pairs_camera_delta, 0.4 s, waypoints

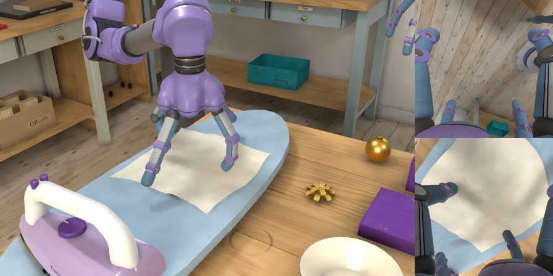R -26 30 919, 3 87 48, 83 25 -50, 130, tips 0 -75 179, 146 0 158, 0 74 179, -146 0 158. L 575 -256 1165, 4 88 48, -76 34 -55, 195, tips 0 110 179, 110 0 179, 0 -110 179, -110 0 179. Camera 551, -4 -88 -48

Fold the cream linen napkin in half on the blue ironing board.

R: position x=+0 y=+4 z=+4 rotation rx=+0.2 ry=+0.2 rz=+0.0 grip=+1 thumb thumb_x=+0 thumb_y=+0 thumb_z=+0 index index_x=+0 index_y=+0 index_z=+0 middle middle_x=+0 middle_y=+0 middle_z=+0 ring ring_x=+0 ring_y=+0 ring_z=+0 | L: position x=+0 y=+0 z=+0
